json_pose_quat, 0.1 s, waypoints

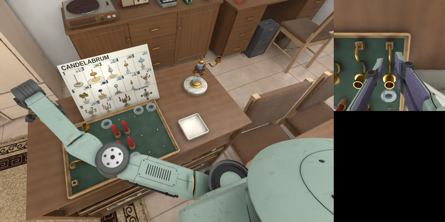R 685 516 92, 0 0 -100, 100 8 0, 21. Base. Camera 211 206 763, 52 -19 -83, -32 -95 2
{"arm": {"position": [0.685, 0.516, 0.092], "rotation": [0.001, -0.677, -0.736, 0.000], "gripper": 0.021}, "base": [0.000, 0.000, 0.000]}

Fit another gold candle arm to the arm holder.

{"arm": {"position": [0.685, 0.515, 0.075], "gripper": 0.022}, "base": [-0.001, 0.000, 0.000]}
